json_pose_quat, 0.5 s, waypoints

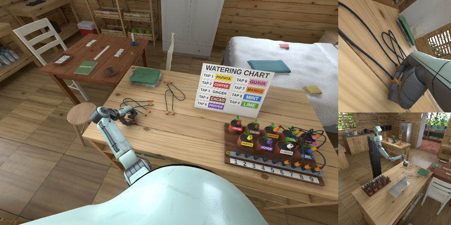R 537 382 822, 5 -37 -93, 100 4 4, 3, tips 22 39 129, 24 70 131, 8 52 90, -13 48 80. Base. Camera 102 18 1575, 59 15 -79, 25 -97 0
{"arm": {"position": [0.537, 0.382, 0.822], "rotation": [0.151, 0.683, 0.705, -0.117], "gripper": 0.003, "thumb": [0.022, 0.039, 0.129], "index": [0.024, 0.070, 0.131], "middle": [0.008, 0.052, 0.090], "ring": [-0.013, 0.048, 0.080]}, "base": [0.000, 0.000, 0.000]}

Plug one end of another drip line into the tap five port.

{"arm": {"position": [0.537, 0.381, 0.820], "rotation": [0.152, 0.680, 0.708, -0.118], "gripper": 0.000, "thumb": [0.022, 0.043, 0.127], "index": [0.025, 0.068, 0.129], "middle": [0.008, 0.052, 0.082], "ring": [-0.013, 0.049, 0.074]}, "base": [0.000, 0.000, -0.001]}
